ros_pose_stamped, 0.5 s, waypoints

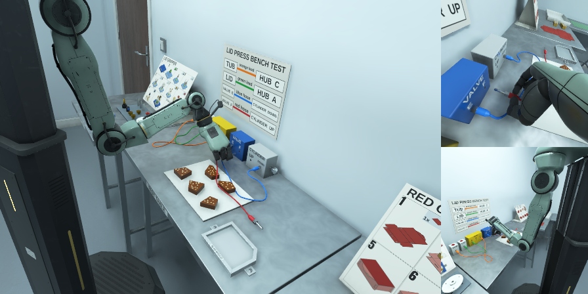R 453 -343 33, 36 -9 -93, -53 -84 -12, 0, tips 22 41 128, 25 66 131, 8 54 76, -14 52 68. Base. Camera -461 -766 641, 79 38 -49, 48 -88 8
pose: {position: {x: 0.4531, y: -0.3427, z: 0.0329}, orientation: {x: -0.941, y: 0.283, z: -0.187, w: 0.007}}
gripper: {position: 0.0003}
thumb: {thumb_x: 0.0223, thumb_y: 0.0406, thumb_z: 0.1284}
index: {index_x: 0.0254, index_y: 0.0665, index_z: 0.1310}
middle: {middle_x: 0.0081, middle_y: 0.0536, middle_z: 0.0760}
ring: {ring_x: -0.0137, ring_y: 0.0520, ring_z: 0.0678}
base: {forward: 0.0000, left: 0.0000, turn_left: 0.000}

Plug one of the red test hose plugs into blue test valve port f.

pose: {position: {x: 0.4564, y: -0.3433, z: 0.0313}, orientation: {x: -0.941, y: 0.280, z: -0.189, w: 0.010}}
gripper: {position: 0.0000}
thumb: {thumb_x: 0.0234, thumb_y: 0.0446, thumb_z: 0.1275}
index: {index_x: 0.0253, index_y: 0.0615, index_z: 0.1290}
middle: {middle_x: 0.0081, middle_y: 0.0546, middle_z: 0.0760}
ring: {ring_x: -0.0137, ring_y: 0.0520, ring_z: 0.0681}
base: {forward: 0.0002, left: 0.0000, turn_left: 0.000}
